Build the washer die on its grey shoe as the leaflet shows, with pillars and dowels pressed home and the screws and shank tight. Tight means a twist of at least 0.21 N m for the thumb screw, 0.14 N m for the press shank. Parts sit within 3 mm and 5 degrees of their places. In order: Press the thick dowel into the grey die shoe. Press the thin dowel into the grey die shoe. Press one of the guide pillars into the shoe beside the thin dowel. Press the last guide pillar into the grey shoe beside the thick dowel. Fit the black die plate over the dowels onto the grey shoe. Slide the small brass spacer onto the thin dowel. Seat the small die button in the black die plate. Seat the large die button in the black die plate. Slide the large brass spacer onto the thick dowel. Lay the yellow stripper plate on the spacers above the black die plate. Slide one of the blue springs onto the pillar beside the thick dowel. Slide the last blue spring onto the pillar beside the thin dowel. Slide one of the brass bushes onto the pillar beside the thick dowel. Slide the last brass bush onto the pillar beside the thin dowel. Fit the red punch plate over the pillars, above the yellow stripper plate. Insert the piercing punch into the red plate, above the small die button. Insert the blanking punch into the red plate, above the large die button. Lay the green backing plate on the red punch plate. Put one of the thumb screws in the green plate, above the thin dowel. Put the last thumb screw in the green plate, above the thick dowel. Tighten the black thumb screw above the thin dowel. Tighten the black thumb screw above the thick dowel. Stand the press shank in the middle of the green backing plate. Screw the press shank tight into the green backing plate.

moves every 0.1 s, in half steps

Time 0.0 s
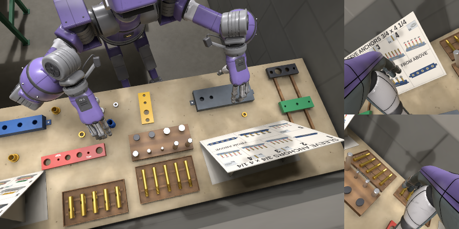C572 R452667299500600500541500409096t515488623i521606624m504606625r487607622e387670322 L561666331500600500459500591096t515512623i521394624m504394625r487393622e577672397

hold
E491498
E468492
E434483
E400474
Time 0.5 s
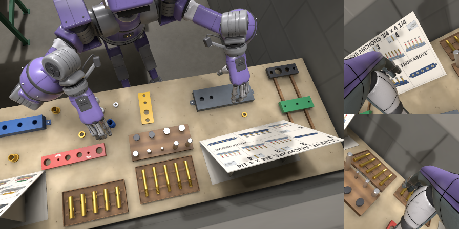C572 R452667299500600500541500409096t515488623i521606624m504606625r487607622e387670322 L561666331500600500459500591096t515512623i521394624m504394625r487393622e577672397

E374468
E359464
E360464
E376468
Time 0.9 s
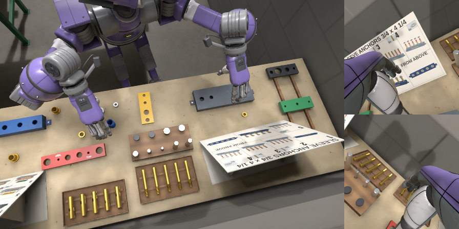C572 R452667299500600500541500409096t515488623i521606624m504606625r487607622e387670322 L561666331500600500459500591096t515512623i521394624m504394625r487393622e577672397

E406476
E444486
hold
hold
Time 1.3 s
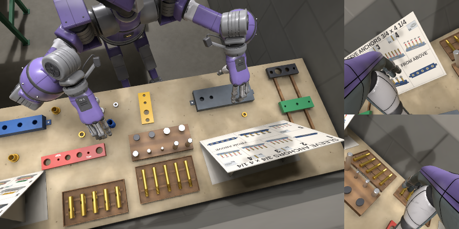C572 R452667300500600500541500409096t515488623i521606624m504606625r487607622e387670322 L561666331500600500459500591096t515512623i521394624m504394625r487393622e577672397

hold
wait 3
E502500
E515501
E539503
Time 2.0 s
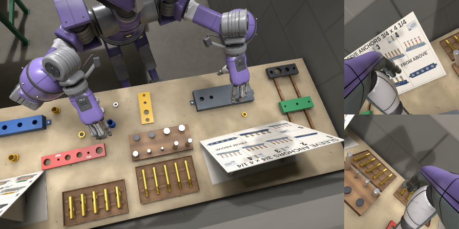C572 R452667299500600500541500409096t515488623i521606624m504606625r487607622e387670322 L561666331500600500459500591096t515512623i521394624m504394625r487393622e577672397

E570506
E602508
E630510
E651512
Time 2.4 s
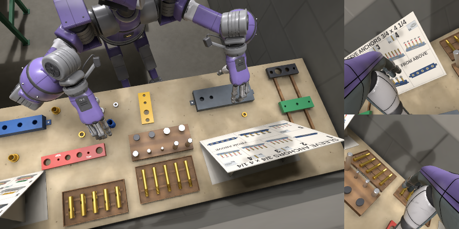C572 R452667299500600500541500409096t515488623i521606624m504606625r487607622e387670322 L561666331500600500459500591096t515512623i521394624m504394625r487393622e577672397

E663513
E669514
E665513
E652512
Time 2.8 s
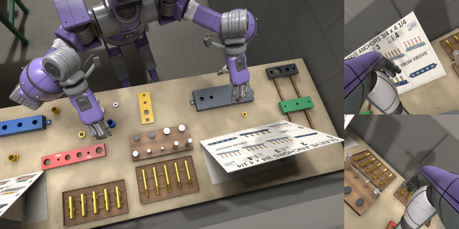C572 R452667299500600500541500409096t515488623i521606624m504606625r487607622e387670322 L561666331500600500459500591096t515512623i521394624m504394625r487393622e577672397

E630510
E603508
E571506
hold
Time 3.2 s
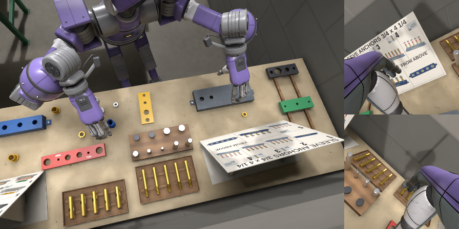C572 R452667300500600500541500409096t515488623i521606624m504606625r487607622e387670322 L561666331500600500459500591096t515512623i521394624m504394625r487393622e577672397

hold
hold
hold
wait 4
Li501500500r500507501
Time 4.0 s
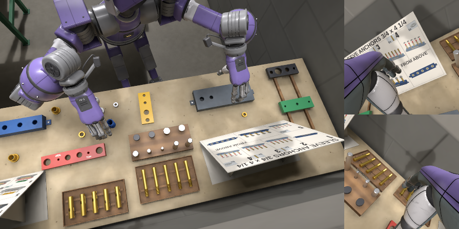C572 R452667299500600500541500409096t515488623i521606624m504606625r487607622e387670322 L561666331500600500459500591096t515512623i521394624m504394625r487393622e577672397

Li502500500m501500500r500533498
Lm502500500r502561474
Li502500500r502553453
Lr504527452
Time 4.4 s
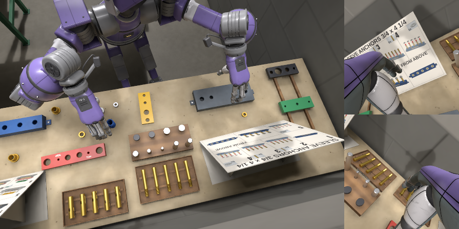C572 R452667299500600500541500409096t515488623i521606624m504606625r487607622e387670322 L561666331500600500459500591096t515512623i523395624m506394625r489454595e577672397

Lr501506475
hold
Lr500500495
L495500496t500499500m500501500
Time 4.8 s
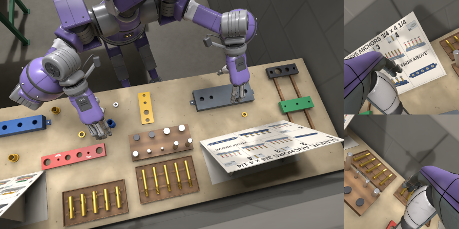C572 R452667299500600500541500409096t515488623i521606624m504606625r487607622e387670322 L561666331500600500459500591096t515512623i524395624m506394625r490460569e577672397

L487502489500504500500e500490500
L470506478500508500500i500503501e500480500
L457510468500510500500t500498501m500503500e497476495
L442516458500514500500t500495501i500506501m500505500e492472486
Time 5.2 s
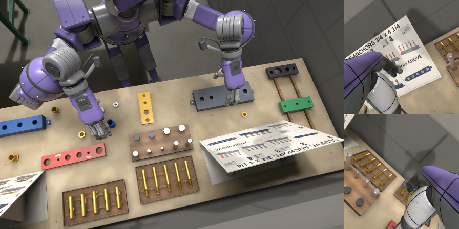C572 R452667300500600500541500409096t515488623i521606624m504606625r487607622e387670322 L556667327500600500463500593096t515511623i524397625m506395625r490460566e576669396

L432516450500516500500t500495501i500504500m500505500e489468481
L427518446498518501500t500493501i500505500m500505500e482466474
Re500500500 L426518444498518501500t500498500i499500500m500501500e474484462
L426518444498518501500t500490501i500504501m500505500r500500499
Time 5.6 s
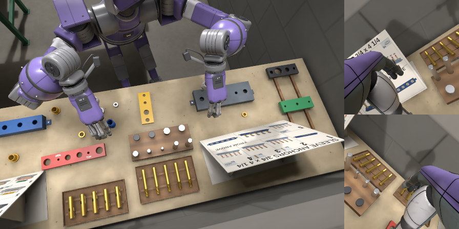C572 R452666299500600500541500409096t515488623i521606624m504606625r487607622e387669323 L541670316501600500475500597087t515504625i524402625m506401625r490460566e573663391

L426522444500518500500t500499500i500502500m500502500r501500500
L426512444498518501500t500496500i500503500m500505500r500500501
L426516444498518501500t500498499i500502499m500505500r500500501
L425520443500518500500t500496500i500507500
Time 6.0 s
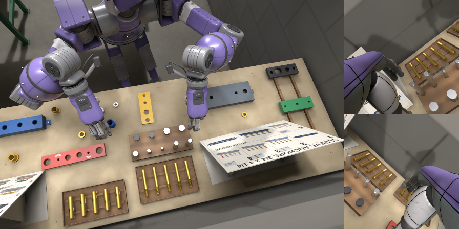C572 R452667300500600500541500409096t515488623i521606624m504606625r487607622e387670322 L526674304500600500488500599077t515499625i524406626m506406625r490460567e564664379

L429522445500518500500t500496500i500504500m501505500
L427524446498518501500t500495500i500505500m501505500e451502458
L426530449498518501500i500504500m500505500e450504460
L428532451497518499500t500493500i500508500m500505500e449508463
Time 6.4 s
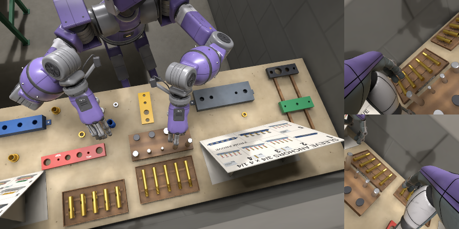C572 R452667299500600500541500409096t515488623i521606624m504606625r487607622e387670322 L511679293500600501501499600066t515493625i524413626m507413625r490460567e553664370

L431538453498518501500t500496500i500505500m500505500e450514465
L432540455498516501500t500492500i500504500m500505500e451514469
L432544457498516501500t500497500i500505500m500505500
L439544465497514499500t500497500m500505500
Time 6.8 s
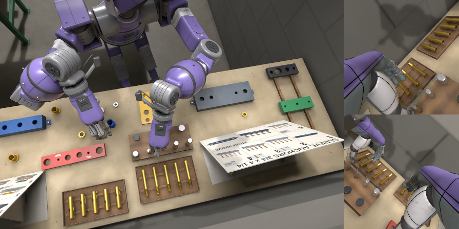C572 R452666299500600500541500409096t515488623i521606624m504606625r487607622e388670322 L496687284500600500513500599052t515486625i524419626m506419625r490460567e542667363

L454548474500512500500t500497500i500505500m500505500
L473548483t500496500m500504500
L488550491498504501500t500499500m500501500r500500499
L496550498t500491499i500506499m500505499r500500498
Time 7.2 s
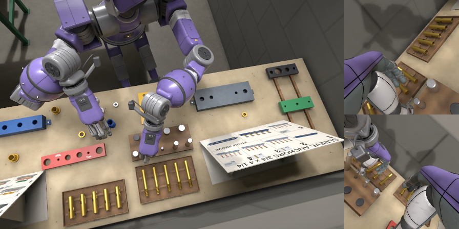C572 R452667299500600500541500409096t515488623i521606624m504606625r487607622e388670322 L489697280500600500519500598044t515483625i524424626m506424625r490460566e537672361

L500542500t500498500i500502500m500501500r500500499
L502528499i500499500
L500512500t500503500r500500501
hold
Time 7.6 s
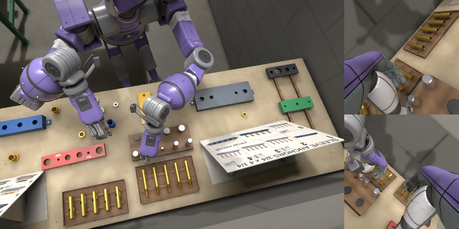C572 R452667299500600500541500409096t515488623i521606624m504606625r487607622e388670322 L489703279500600500519500598040t515480624i524426625m506425625r490460565e538676361

hold
hold
L500514500t500499500i500501500m500501500
L499528498t500498500i500502500m500502500
L499542498t500495500
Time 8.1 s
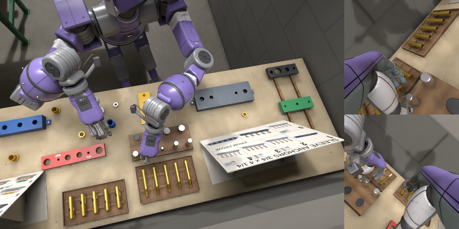C572 R452667300500600500541500409096t515488623i521606624m504606625r487607622e388670322 L489705280500600500519500598041t515481624i524425625m506426625r490460566e538678361

L500544500t500498500i500502500m500502500
L501542502t500497500i500502500m500502500
L500532500t500501500i500501500m500501500e503510505
L500518500
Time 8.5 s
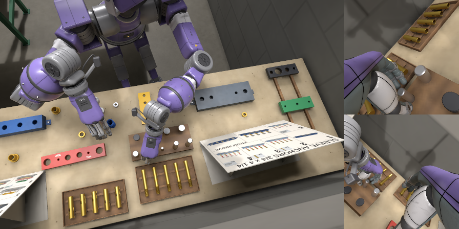C572 R452667299500600500541500409096t515488623i521606624m504606625r487607622e388670322 L489714279500600500519500598035t515478624i524428625m506428625r490460566e539682362

Lt500501500
hold
L500500500
Lt500498500i500503500m500503500
Lt500495500i500505500m500505500
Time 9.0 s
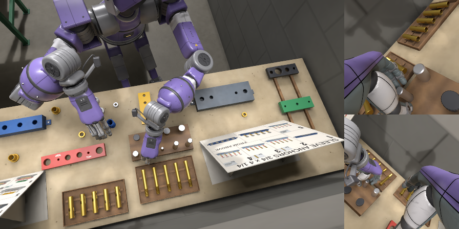C572 R452667299500600500541500409096t515488623i521606624m504606625r487607622e387670322 L489715279500600500519500598035t515478624i524428625m506429625r490460566e539682362

Li500505500m500505500
Lt500496500i500505500m500505500
Lt500496500i500505500m500505500
Lt500496500i500505500m500505500
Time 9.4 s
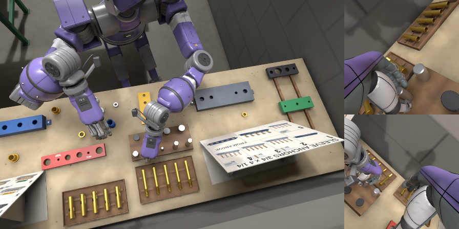C572 R452667299500600500541500409096t515488623i521606624m504606625r487607622e387670322 L489715280500600500519500598023t515473624i524435625m506436625r490460566e539682362

Lt500496500i500505500m500505500
Lt500496500i500505500m500505500
Lt500496500i500505500m500505500
Lt500496500i500505500m500503500
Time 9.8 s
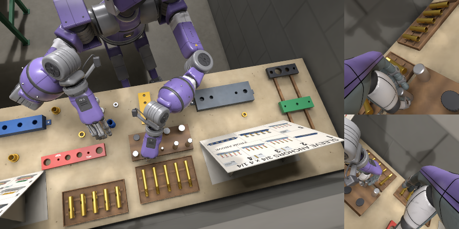C572 R452667299500600500541500409096t515488623i521606624m504606625r487607622e387670322 L489715279500600500519500598013t515469624i524441626m506441626r490460566e539682362

Lt499500500i500506500m500499500
Lt500494499i499503499m500504499
Lt502482493i498508496m499510495r500500498
Lt503474490i498511495m499513494r500500497
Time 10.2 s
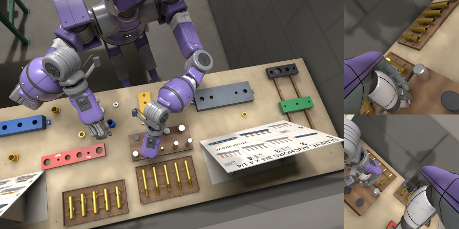C572 R452667299500600500541500409096t515488623i521606624m504606625r487607622e387670322 L489715279500600500519500598009t515467625i524444626m506442626r490460566e539682362

Lr500500497
Lm499514493r500500497
Lt502478491i497510496r500500497
Lr500500497
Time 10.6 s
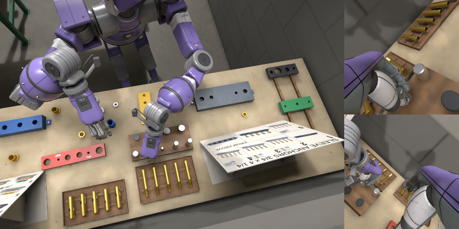C572 R452667299500600500541500409096t515488623i521606624m504606625r487607622e387670322 L489715279500600500519500598005t516464623i524446625m504442626r490459561e539682362

hold
L500498500m501515493r500499497
L502490499
L502480499
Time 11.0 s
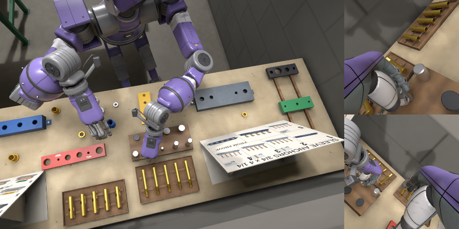C572 R452667299500600500541500409096t515488623i521606624m504606625r487607622e387670322 L489715279500600500519500598005t516464623i524446625m505442626r490459558e539682362

L502472499m500515492r500499498
L500470500
L500466500t502476490i497511495m500517491r500499499
L500462500t502473488i497513494m500518490
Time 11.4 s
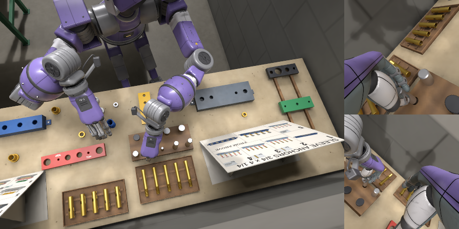C572 R452667299500600500541500409096t515488623i521606624m504606625r487607622e387670322 L490710279500600500519500598005t516464623i524446625m505442626r490458556e538679362

L500462500t502470485i496514493m498520488
L500470500
L500484500t503470485i496514494m500521488
Li497513494m498521489
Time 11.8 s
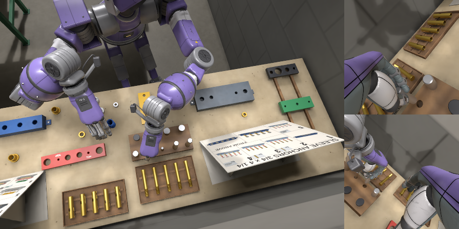C572 R452667299500600500541500409096t515488623i521606624m504606625r487607622e387670322 L490703279500600500519500598004t513463623i523448624m507440626r490457556e538675361

hold
Lt507470486i498511495m498525486
L500498500
L501488506
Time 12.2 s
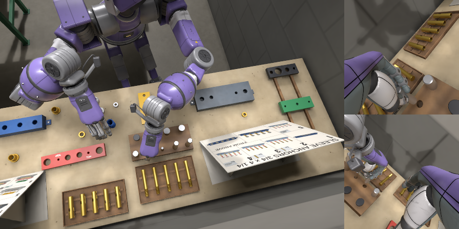C572 R452667299500600500541500409096t515488623i521606624m504606625r487607622e387670322 L490703279500600500519500598003t514463623i524449624m506441626r490457556e538675361

L505474511
L510458524
L516452534
L534458552
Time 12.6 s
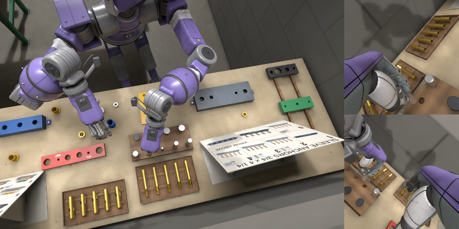C572 R452667299500600500541500409096t515488623i521606624m504606625r487607622e387670322 L491697283500600500519500598003t515463623i525449624m506441626r490457556e541673363

L549474564e567494536
L559488574
L563494576
L567498574502500499500
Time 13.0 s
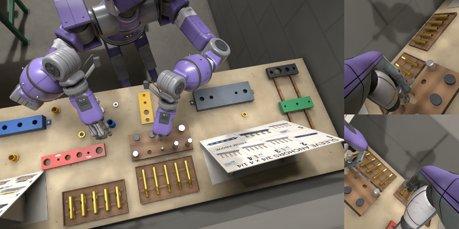C572 R452667299500600500541500409096t515488623i521606624m504606625r487607622e388670322 L501692296500600499519501598002t515463623i525449624m506441626r490457556e556673372

L570500572
L571502569502500499500
L570504565501500497500
L572504564499500498500i495511495m499525485
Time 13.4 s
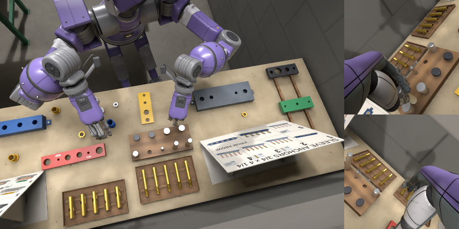C572 R452667299500600500541500409096t515488623i521606624m504606625r487607622e387670322 L517692312501600498519501598002t516462623i525449624m506441626r490457556e568676385

L576504563499500498500e555506581
L577504561498500497500e549502585
L577506561e544502588
L577508561498500497500
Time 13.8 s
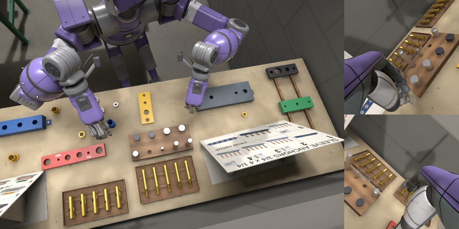C572 R452667300500600500541500409096t515488623i521606624m504606625r487607622e388670322 L530692323503600496519503598003t516462623i523448624m505442626r490457556e579678402

L579510564
L579510564498500497500
L574512560
L566512551499500498500
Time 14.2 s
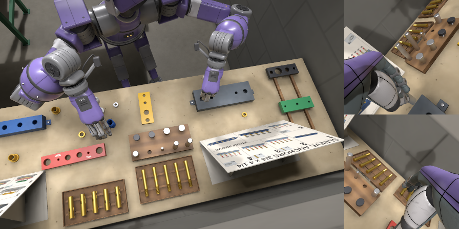C572 R452667300500600500541500409096t515488623i521606624m504606625r487607622e388670322 L547695336505600494519504598003t516462623i523448624m505442626r490457556e585678423

L555514539499500498500
L537518526
L524526516
L515532509
